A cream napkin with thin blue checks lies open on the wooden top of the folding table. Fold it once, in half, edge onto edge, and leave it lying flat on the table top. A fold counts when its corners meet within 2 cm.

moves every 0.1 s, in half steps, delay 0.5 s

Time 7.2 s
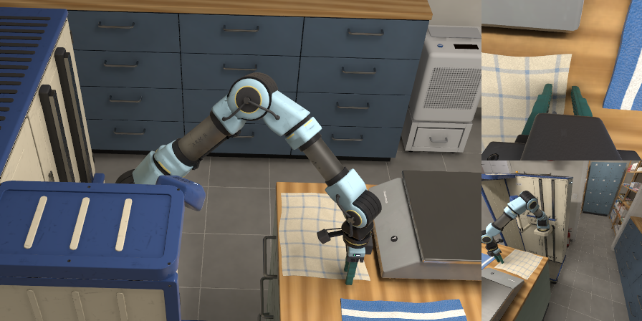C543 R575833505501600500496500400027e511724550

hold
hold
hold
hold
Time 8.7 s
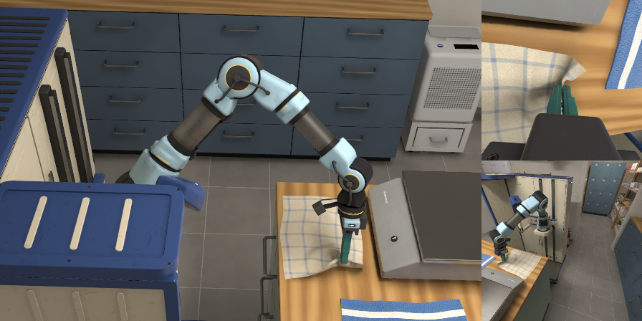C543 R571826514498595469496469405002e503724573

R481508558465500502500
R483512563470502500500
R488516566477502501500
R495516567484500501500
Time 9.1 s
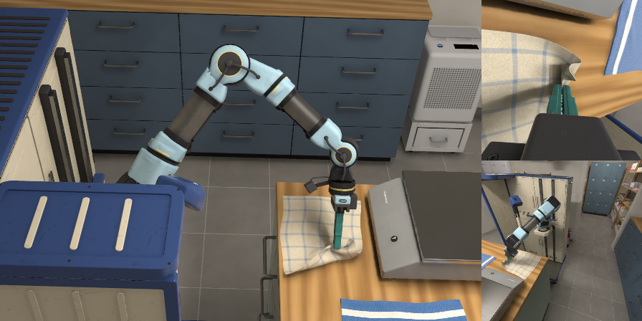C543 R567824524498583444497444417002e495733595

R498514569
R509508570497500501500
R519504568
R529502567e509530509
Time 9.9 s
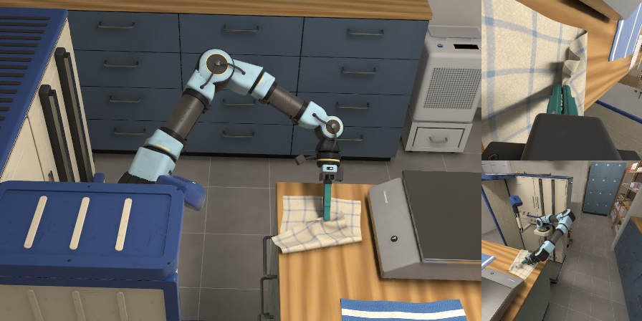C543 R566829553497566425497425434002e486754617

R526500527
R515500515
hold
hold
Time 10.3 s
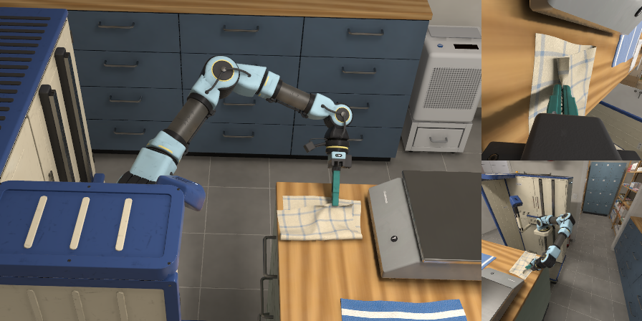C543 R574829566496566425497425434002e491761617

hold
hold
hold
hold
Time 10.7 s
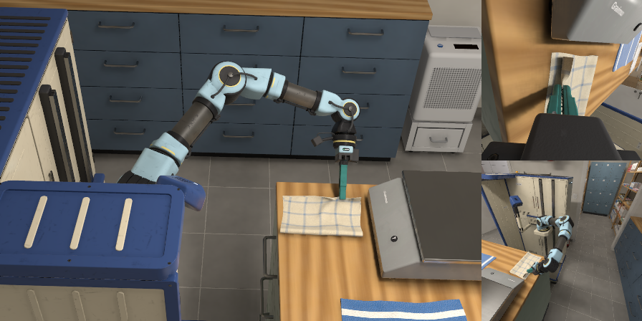C543 R578829570497566425497425434002e494763616

R501498498
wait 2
R498498499
R498498499500500500540
R498492499500500500540
R498488499500500500540
R500486500500500500540
R500484500500500500540
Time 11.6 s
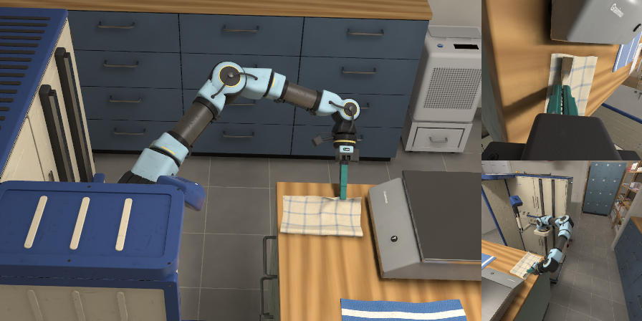C543 R578829570497566425497425434002e494763616

R500474509500500500540
R500462522503500499536
R500450531512500499500
R500440531521500499500
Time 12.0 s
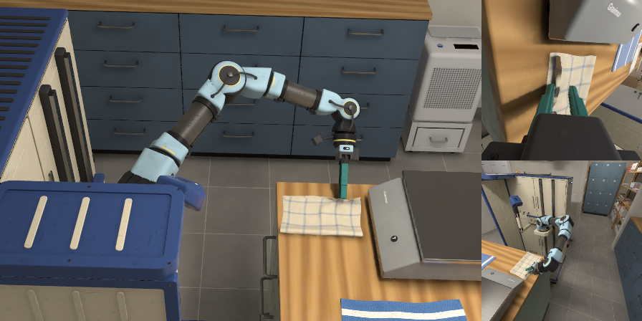C543 R578827570497566425497425434030e494762616

R501442525530500500500
R501450521535500498500
R502448517535500498500e493436461
R501442516534500500500e494440459
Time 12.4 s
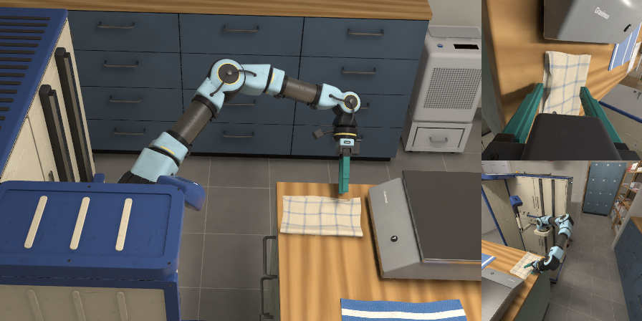C543 R578821573497567426497426433066e493757615

R499436511528502499500e495448461
R499436506519502498500
R498460504509500500500
hold
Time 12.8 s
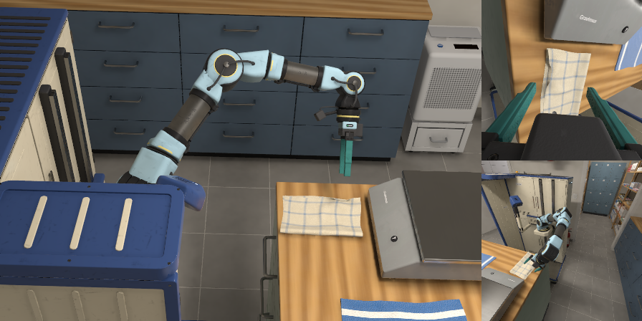C543 R579810579498582443497443418080e491743607

hold
hold
hold
hold
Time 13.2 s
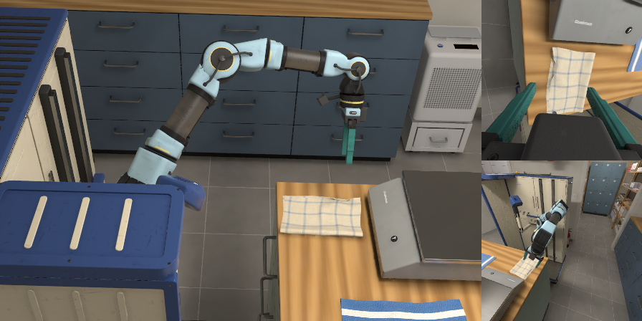C543 R579797581498591458496458409080e490734600

hold
hold
hold
hold
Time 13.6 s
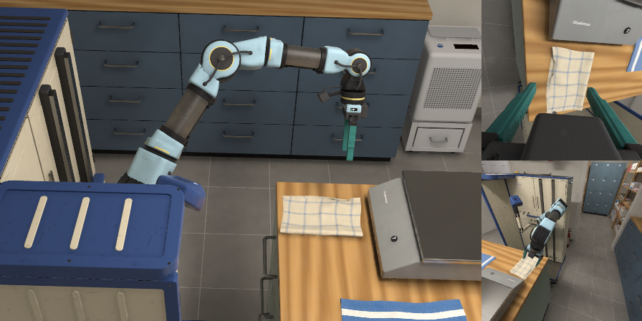C543 R579797581498591458496458409080e491734600

hold
hold
hold
hold
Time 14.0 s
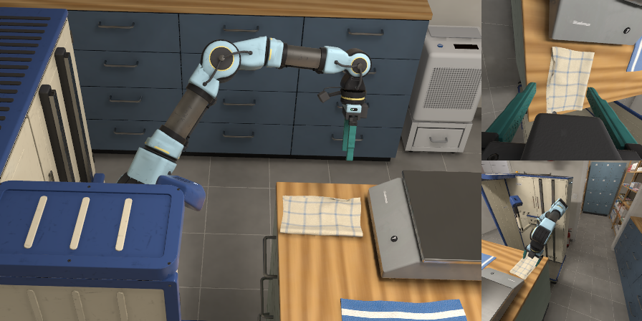C543 R579797581498591458496458409080e491734600

done
